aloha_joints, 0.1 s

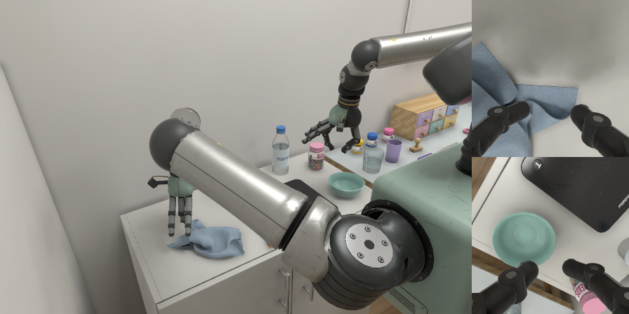R joints 135 33 -119 109 -73 27 121, 529 -175 994, 14 0 -99, 75 66 11, 21, tips 0 -20 145, 23 102 129, 0 19 146, -23 102 129. L joints 114 29 -131 70 -70 29 -83, 647 305 858, 0 0 -100, 85 -52 0, 36, tips 0 27 145, 23 -102 129, 0 -26 147, -23 -101 131. Torso joints 608. Camera -175 542 1510, 78 -39 -49, -48 -88 -5
[1.982, 0.500, -2.283, 1.214, -1.217, 0.507, -1.447, 0.28, 0.000, 0.027, 0.145, 0.023, -0.102, 0.129, 0.000, -0.026, 0.147, -0.023, -0.101, 0.131, 2.354, 0.572, -2.076, 1.895, -1.274, 0.463, 2.111, 0.17, 0.000, -0.020, 0.145, 0.023, 0.102, 0.129, 0.000, 0.019, 0.146, -0.023, 0.102, 0.129, 0.608]

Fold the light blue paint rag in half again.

[1.963, 0.499, -2.292, 1.229, -1.183, 0.494, -1.505, 0.29, 0.000, 0.028, 0.145, 0.023, -0.103, 0.130, 0.000, -0.026, 0.147, -0.023, -0.103, 0.129, 2.354, 0.572, -2.076, 1.894, -1.274, 0.463, 2.111, 0.16, 0.000, -0.020, 0.145, 0.023, 0.103, 0.129, 0.000, 0.018, 0.146, -0.023, 0.103, 0.129, 0.608]
